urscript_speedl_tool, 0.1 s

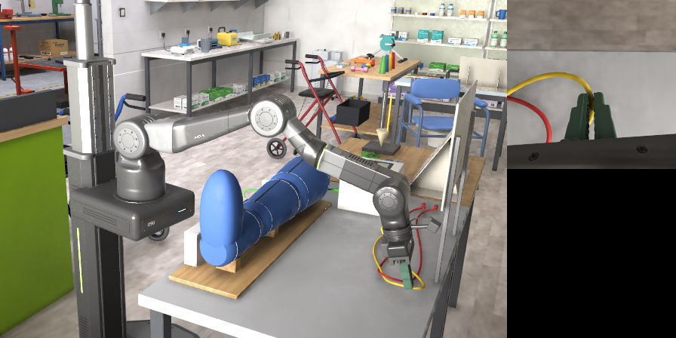R 403 684 1222, 27 96 -10, -35 0 -94, 5. Base. Camera 737, 1 31 95, 100 -3 0

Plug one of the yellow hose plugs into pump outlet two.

speedl(in_tool([0.035, 0.040, -0.174, 0.00, 0.00, 0.00]), a=5)
rq_move(255)
set_base([0.000, 0.000, 0.00])
